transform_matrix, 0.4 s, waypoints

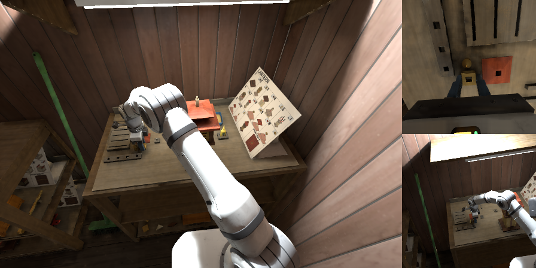R 602 382 38, 0 0 -100, 100 3 0, 32. Head -6 46. Camera 4 142 722, 69 -7 -72, -10 -100 0
matrix: -0.033 0.999 -0.003 0.602 0.999 0.033 0.000 0.382 0.000 -0.003 -1.000 0.038; gripper: 0.032
head: -0.097 0.809

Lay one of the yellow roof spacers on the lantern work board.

matrix: -0.027 1.000 -0.001 0.601 1.000 0.027 0.003 0.382 0.003 -0.001 -1.000 0.034; gripper: 0.028
head: -0.097 0.808
